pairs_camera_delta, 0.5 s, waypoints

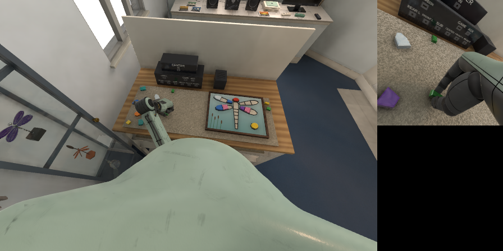R -155 -85 851, 0 47 88, 54 -74 39, 0, tips 19 42 149, 22 69 150, 8 52 87, -13 49 77. Camera 746, 0 -47 -88

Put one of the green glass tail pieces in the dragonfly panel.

position x=+1 y=-11 z=-22 rotation rx=-0.3 ry=-0.2 rz=+0.0 thumb thumb_x=+2 thumb_y=+11 thumb_z=-3 index index_x=+1 index_y=-10 index_z=-3 middle middle_x=+0 middle_y=+0 middle_z=-8 ring ring_x=+0 ring_y=+1 ring_z=-6
